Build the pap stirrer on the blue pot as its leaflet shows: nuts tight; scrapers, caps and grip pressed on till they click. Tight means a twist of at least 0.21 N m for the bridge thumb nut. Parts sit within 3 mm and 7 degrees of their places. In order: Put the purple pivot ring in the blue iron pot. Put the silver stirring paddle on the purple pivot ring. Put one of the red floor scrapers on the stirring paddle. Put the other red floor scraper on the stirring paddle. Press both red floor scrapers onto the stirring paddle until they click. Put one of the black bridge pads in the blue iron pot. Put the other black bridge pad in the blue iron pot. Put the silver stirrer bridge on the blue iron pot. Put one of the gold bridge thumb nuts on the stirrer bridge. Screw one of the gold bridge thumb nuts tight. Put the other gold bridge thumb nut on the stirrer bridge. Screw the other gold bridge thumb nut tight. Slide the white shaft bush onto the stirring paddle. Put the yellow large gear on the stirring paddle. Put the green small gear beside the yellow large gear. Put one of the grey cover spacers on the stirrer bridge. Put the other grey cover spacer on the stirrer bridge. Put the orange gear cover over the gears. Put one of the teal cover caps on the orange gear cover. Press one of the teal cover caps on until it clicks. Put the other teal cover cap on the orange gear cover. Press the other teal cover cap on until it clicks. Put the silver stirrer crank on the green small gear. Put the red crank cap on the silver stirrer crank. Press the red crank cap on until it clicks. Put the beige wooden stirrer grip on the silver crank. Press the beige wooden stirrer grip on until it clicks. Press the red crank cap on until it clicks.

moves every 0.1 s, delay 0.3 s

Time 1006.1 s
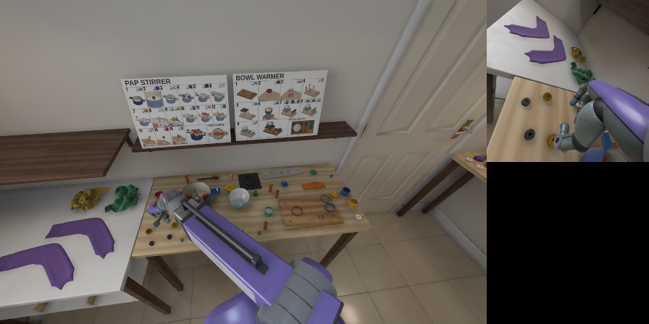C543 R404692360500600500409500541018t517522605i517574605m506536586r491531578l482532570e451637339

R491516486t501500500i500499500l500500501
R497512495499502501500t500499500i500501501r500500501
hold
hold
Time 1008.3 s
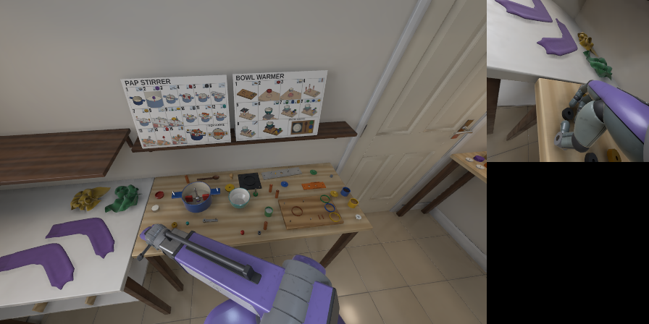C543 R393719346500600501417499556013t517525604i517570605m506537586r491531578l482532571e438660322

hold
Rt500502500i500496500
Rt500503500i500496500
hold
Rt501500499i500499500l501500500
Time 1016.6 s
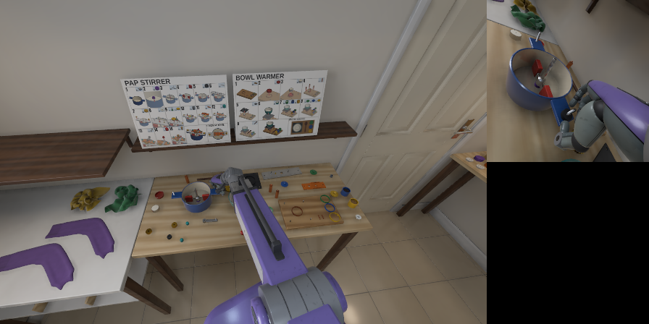C543 R466698410498600501427498569014t517524604i517571605m507535584r491531575l482531566e497643370

R474499472500483500500
R472504470499482500500
R472505470499481500500
R471506470500481500500
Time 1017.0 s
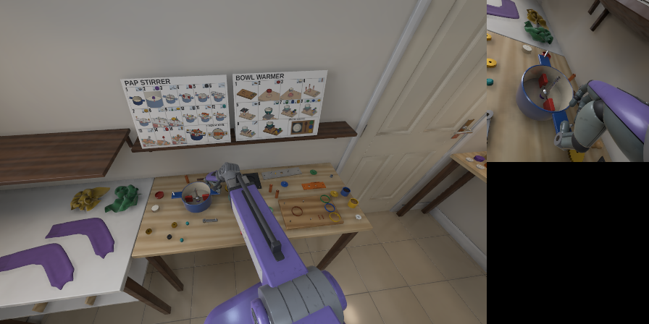C543 R460690404498600501419498559015t517524604i517571605m506536586r491532578l482532569e494636367

R471506470500481500500
R472505470500482500500
R472505470499481500500
R472505471499481500500
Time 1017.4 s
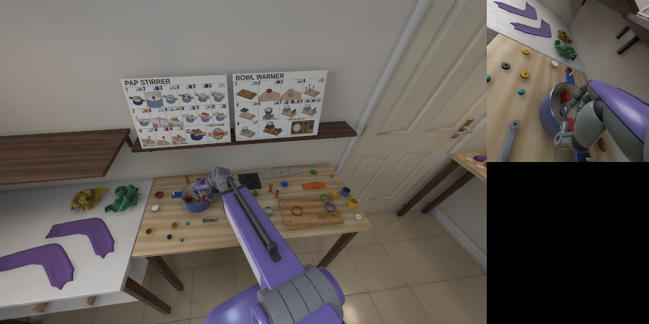C543 R448692392499600500406499535015t517524604i517571605m507537587r491531578l482532570e486637363

R471505471500482501500
R471505470500482501500
R471505470500481500500
R471505470499481500500
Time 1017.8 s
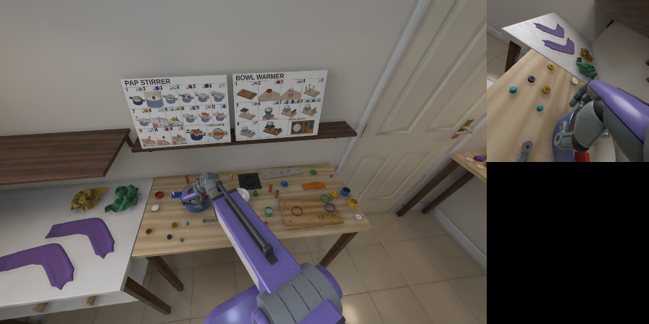C543 R436694379500600500400500509015t517524604i517571605m507537587r491531578l482532570e476639359

R472505471499482500500
R474506472500482500500
R476505473500483500500
R480504478499487501500
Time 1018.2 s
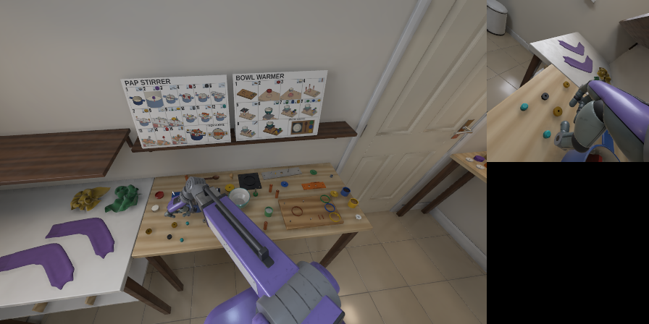C543 R423696367500600501402500482015t517524604i517571605m507537587r491531578l482532570e465641355

R486502485499491501500
R493501493
R498500498500498500500
R501499500
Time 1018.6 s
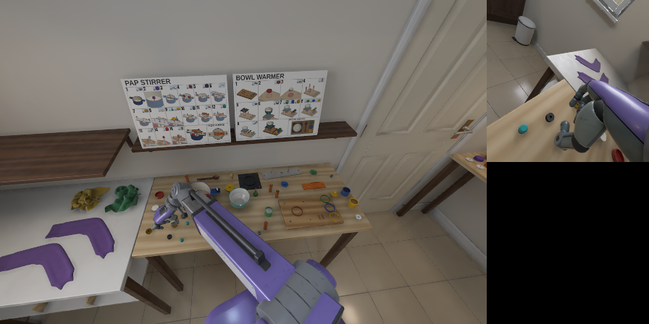C543 R413699356500600501408501460015t517524604i517571605m507537587r491531578l482532570e453643352

hold
R502500500
R502508500
R501518501
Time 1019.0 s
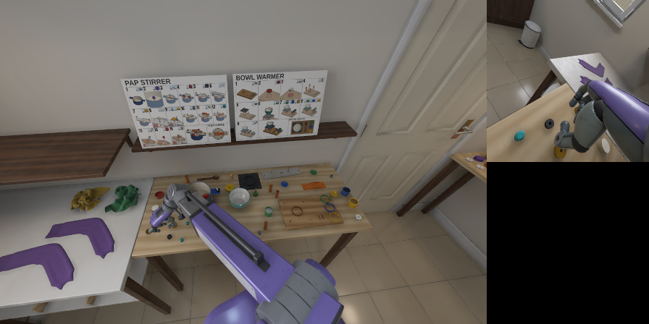C543 R411699354500600501411501455015t517524604i517571605m507537587r491531578l482532570e451643352

R501527501
R501533501
R501531501500501501500
R501525500
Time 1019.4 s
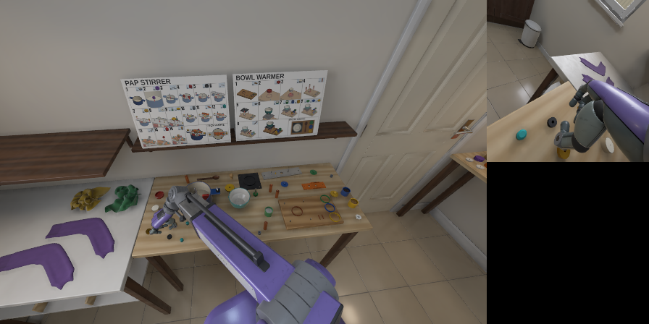C543 R411705354500600501411500455015t517524604i517571605m507537587r491531578l482532570e451646352

R502519499
R502512499
R501506500
hold
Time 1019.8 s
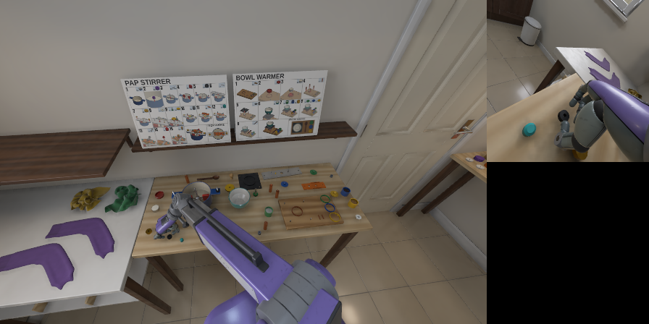C543 R411717354500600500410500456015t517524604i517571605m507537587r491531578l482532570e451657352

Ri500500501
hold
Rt500502500
Rt500505500i500496501
Ri500496500
Ri500496500
Rt501502500i501495500
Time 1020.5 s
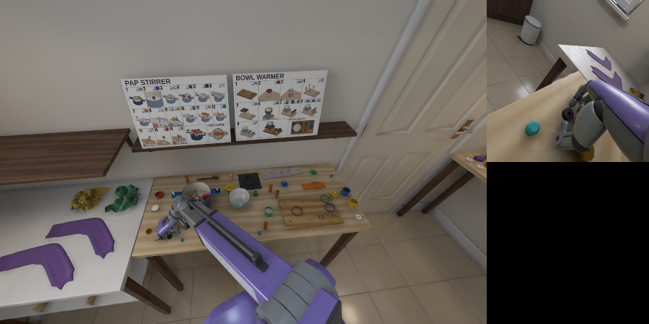C543 R411719354499600500410500456014t517525604i518571605m507537587r491531578l482532570e451660352

hold
Rt500502500i500496500
Rt500503499i500496499
Rt500499499i500499500
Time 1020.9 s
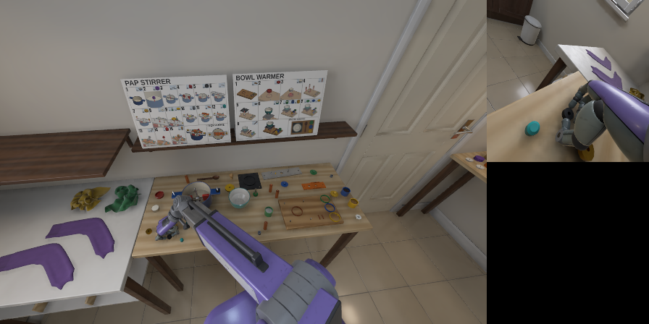C543 R410719354499600500410500456007t517529604i518567605m507537587r491531578l482532570e451660352

Rt501502498i501497498m500498496r500499496l501500497
Rl502499496
Rt500504499i500496499m500498496r500499496
Ri500496499m500498496r500499496l501499496
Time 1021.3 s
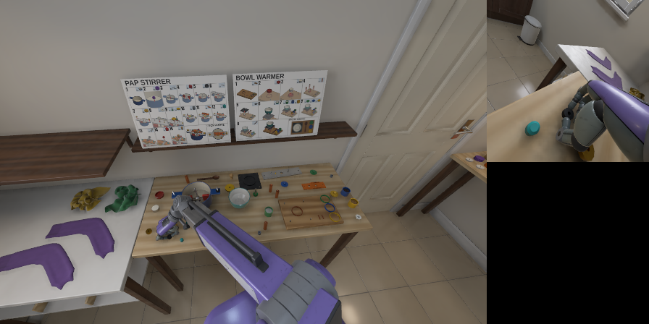C543 R411719354499600500410500456005t517530604i518564605m507537587r491531578l482532570e451660352

R501496500m500498496r500499496l501499496
R501493500m500499496r500499496l501499496
R501491500t500503498m500499496r500499496l501500497
R501490500m500499496r500499496l501500498
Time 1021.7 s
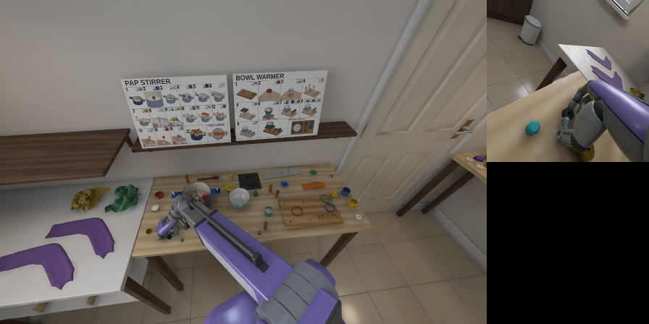C543 R411720354500600500410500456003t518531604i518563604m507534582r491530575l483531566e451660352

R501487500
R501484500m500500497r500500496l500501498
R501483500
R502485500
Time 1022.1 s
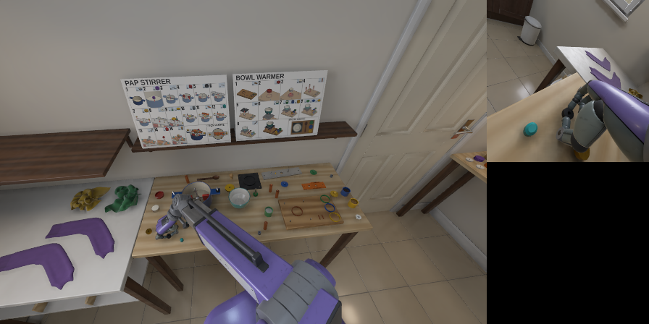C543 R411716354500600500410500456002t518531604i518563604m507533577r492529570l483530561e451658352

R502491500m500500498r500500497
hold
hold
hold
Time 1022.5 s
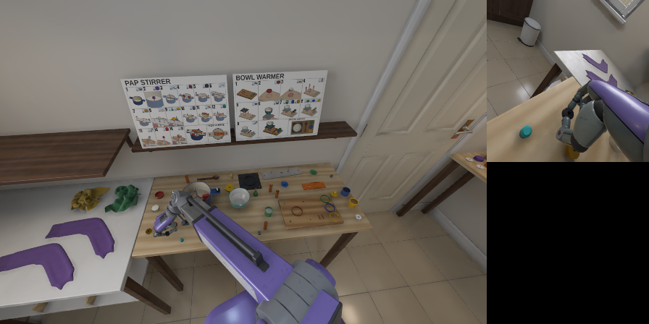C543 R411710354500600501410500456002t518531604i518563604m507533574r492529567l483531558e451653352

R501488500
R501476502
R501470513500505500500
R500471527500511500500
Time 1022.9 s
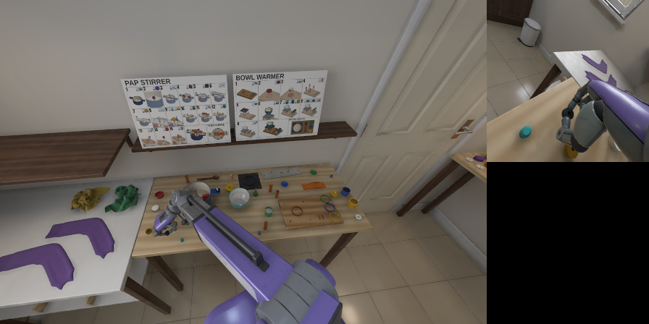C543 R411709354500600500410500456002t518531604i518563604m507533573r492529566l483531558e451652352

R499478539499515501500
R498485546500518501500
R498489548500519501500
R499489548500520501500
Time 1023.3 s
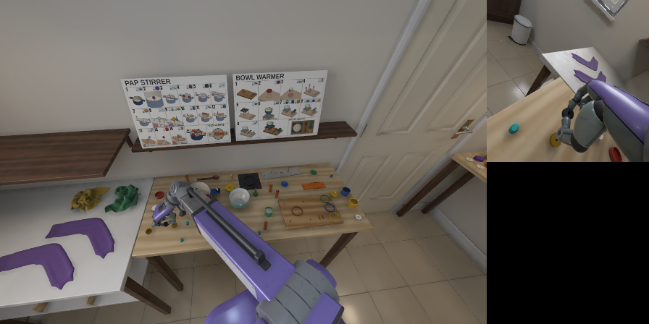C543 R411697362500600500406500466002t518531604i518563604m507533573r492529566l483531558e452643355

R499488548501520501500
R499488548501519501500
R498488546501518501500
R499490544501518501500
